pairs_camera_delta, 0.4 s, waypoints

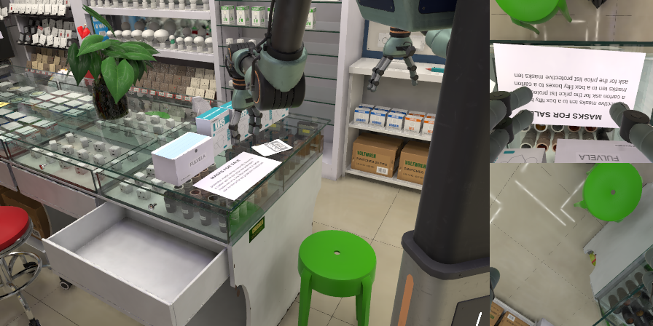R 469 -250 1263, 5 88 47, -97 14 -17, 126, tips 0 -75 146, 12 74 147, -12 74 147. L 2 -85 1194, 4 88 47, -57 41 -72, 69, tips 0 44 146, 12 -43 147, -12 -43 147. Camera 1425, -5 -88 -47

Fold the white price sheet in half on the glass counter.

R: position x=+1 y=+18 z=+9 rotation rx=+0.1 ry=+0.0 rz=+0.0 | L: position x=+1 y=+19 z=+9 grip=+1 thumb thumb_x=+0 thumb_y=+0 thumb_z=+0
